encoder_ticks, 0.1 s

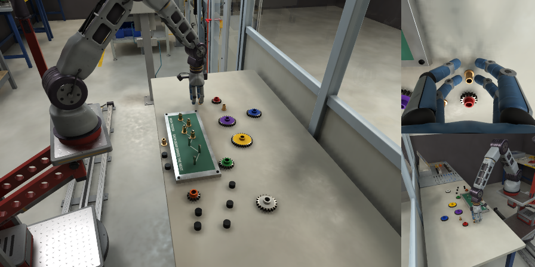R joints -11 40 104 0 36 -66, 817 105 877, 0 0 -100, 22 98 0, 25, tips 19 -21 147, 18 21 147, -18 20 146, -18 -21 147. Torso joints 430. Base. Camera 358 -970 1548, 33 73 -60, 91 -41 0
1923,2501,3236,2047,2456,1293,25,19,-21,147,18,21,147,-18,20,146,-18,-21,147,430,0,0,2048

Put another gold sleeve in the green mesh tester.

1924,2503,3234,2047,2456,1292,21,19,-17,147,18,18,147,-18,18,147,-18,-17,147,430,0,0,2048
